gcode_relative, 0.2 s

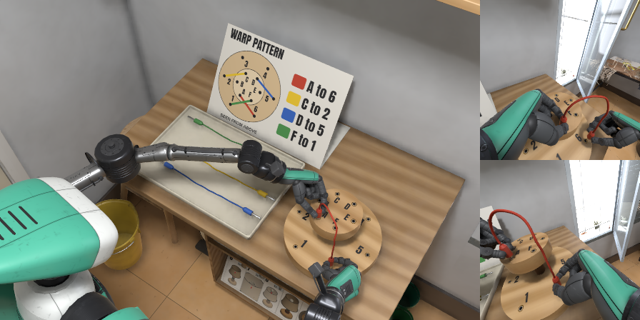R 603 -324 92, 33 70 -64, 91 -42 0, 2, tips 14 35 124, 16 60 125, 7 45 63, -10 43 56, -22 42 51. L 649 -229 176, -16 -65 -74, -97 25 -2, 1, tips 17 -35 123, 17 -58 125, 7 -45 63, -10 -43 56, -22 -42 51. Base. Camera 60 -647 1356, 38 45 -80, 72 -69 -5

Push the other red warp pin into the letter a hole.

T1 G91 G1 X0.0 Y0.0 Z0.0 A0.0 B0.0 C0.0 S0.2
T2 G91 G1 X-0.1 Y0.3 Z-0.3 A0.0 B0.0 C0.0 S0.0
